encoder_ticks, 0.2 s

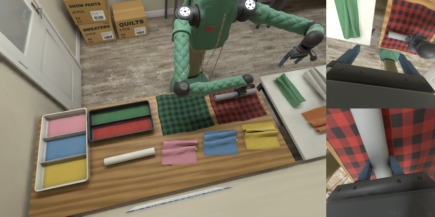R joints 75 17 -96 111 -107 86 4, 582 134 40, 0 0 -100, 100 1 0, 48. L joints 67 67 -43 127 98 -115 57, 578 377 373, 0 0 -100, 0 -100 0, 110. Torso joints 687. Base. Camera 1163 -615 1272, -42 9 -90, 20 98 1
2907,2244,959,3309,829,3024,2098,48,2806,2814,1557,3489,3159,737,2700,110,687,0,0,2048

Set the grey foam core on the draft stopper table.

2905,2244,958,3308,827,3022,2097,45,2806,2814,1557,3489,3159,737,2700,110,687,0,0,2048
